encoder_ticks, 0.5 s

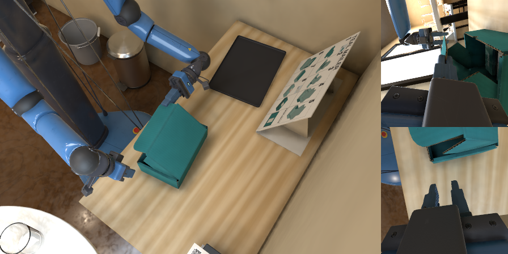R joints 17 -3 107 20 -101 -101, 434 -248 954, 15 30 -94, 99 -6 14, 26. L joints 5 12 54 -99 101 -48, 436 30 965, -15 -99 -6, 40 -1 -92, 2. Torso joints 819. Base. Camera 814 -454 1912, -24 41 -88, 90 44 -4
2244,2018,3271,2274,898,903,26,2106,2190,2667,925,3202,1507,2,819,0,0,2048

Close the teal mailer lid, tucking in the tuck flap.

2243,2018,3271,2274,898,904,26,2107,2195,2641,911,3182,1329,0,819,0,0,2048
